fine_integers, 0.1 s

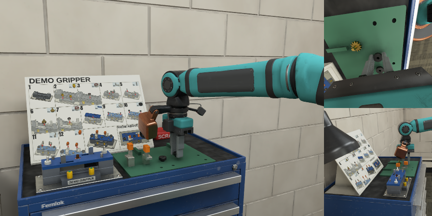R 532 44 22, 0 0 -100, -100 8 0, 23. Camera -133 594 323, 79 -58 -18, -59 -81 1
53211,4419,2195,21300,-23043,-47,2268

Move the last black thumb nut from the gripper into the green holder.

53218,4479,1388,21298,-23050,23,0
